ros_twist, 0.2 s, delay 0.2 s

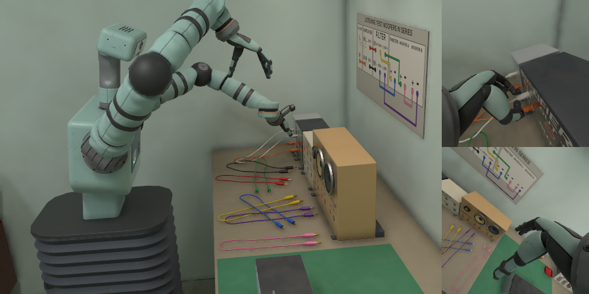R 457 -138 1305, -6 10 -99, 100 -7 -6, 81, tips 13 -10 103, 18 89 104, 3 90 105. L 650 473 922, 54 4 -84, 7 -100 0, 6, tips 11 -25 89, 15 -51 91, 6 -38 53. Base. Camera 378 -1438 1562, -1 94 -33, 100 -2 -9

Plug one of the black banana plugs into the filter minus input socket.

right_twist: {linear: {x: 0.000, y: 0.000, z: 0.000}, angular: {x: 0.00, y: 0.00, z: 0.00}}
right_gripper: {position: 0.081}
right_thumb: {thumb_x: 0.000, thumb_y: 0.000, thumb_z: 0.000}
right_index: {index_x: 0.000, index_y: 0.000, index_z: 0.000}
right_middle: {middle_x: 0.000, middle_y: 0.000, middle_z: 0.000}
left_twist: {linear: {x: -0.113, y: -0.203, z: 0.072}, angular: {x: 0.16, y: 0.10, z: 0.10}}
left_gripper: {position: 0.012}
left_thumb: {thumb_x: 0.000, thumb_y: 0.000, thumb_z: 0.000}
left_index: {index_x: 0.000, index_y: 0.000, index_z: 0.000}
left_middle: {middle_x: -0.005, middle_y: -0.004, middle_z: 0.014}
cmd_vel: {linear: {x: 0.000, y: 0.000}, angular: {z: 0.00}}
